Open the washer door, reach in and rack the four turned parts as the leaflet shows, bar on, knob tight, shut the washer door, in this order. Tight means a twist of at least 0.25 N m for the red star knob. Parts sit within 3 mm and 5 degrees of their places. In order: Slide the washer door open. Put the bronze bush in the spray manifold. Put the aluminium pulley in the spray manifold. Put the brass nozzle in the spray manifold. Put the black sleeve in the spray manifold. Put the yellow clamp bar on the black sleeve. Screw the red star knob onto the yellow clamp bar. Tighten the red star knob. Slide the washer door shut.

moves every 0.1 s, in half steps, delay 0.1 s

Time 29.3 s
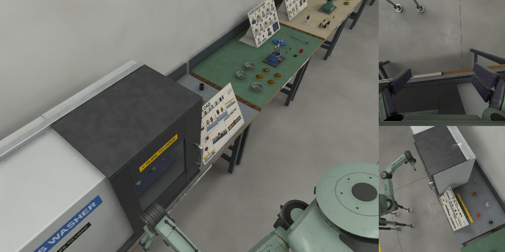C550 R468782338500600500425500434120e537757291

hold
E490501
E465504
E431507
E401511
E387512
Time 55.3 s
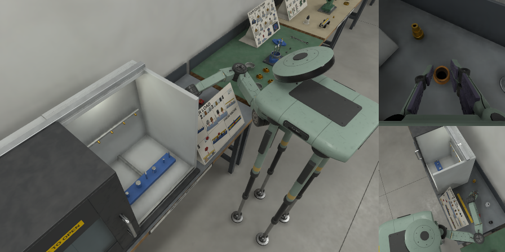C550 R464802539436577510515500599035e578761584

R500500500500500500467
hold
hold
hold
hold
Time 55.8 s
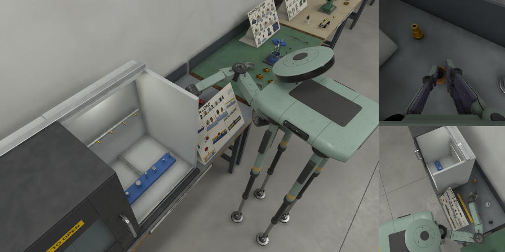C550 R464802539436577510515500599011e578761584

hold
R500502500500500500540
R500502500500500500540
R500502500500500500540
R499502503500500500540
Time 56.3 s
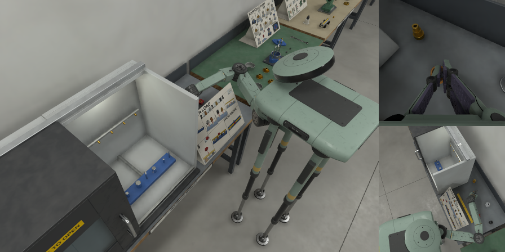C550 R464802539436576509514500599007e578761584

R499504503499500498540
R498500501500500500540
R500498500500500500532
hold
R500500500
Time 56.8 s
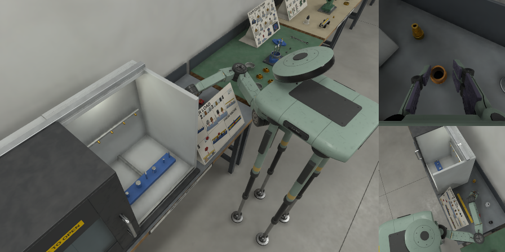C550 R464802539436577509514500599052e578761584

hold
hold
hold
R497518492
R495536486
R495546486
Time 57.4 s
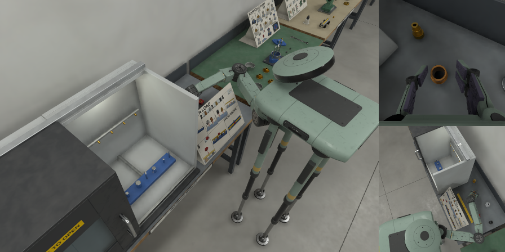C550 R464805538437577509515500599062e577761584

R498540494
R502526499
hold
R500500500
R500500500500500500460
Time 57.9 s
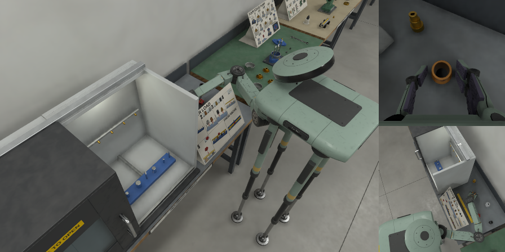C550 R463811537436577509515500599062e576766584

R500500500500500500460
R500500500500500500460
R500500500500500500460
R500500500500500500460
R499500498500500500460
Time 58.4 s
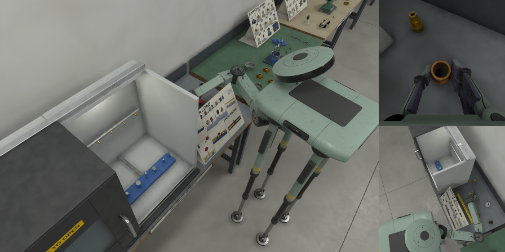C550 R463811537436577509515500599039e576766584

hold
hold
R500500500
R498484501
R499466503
R499454503
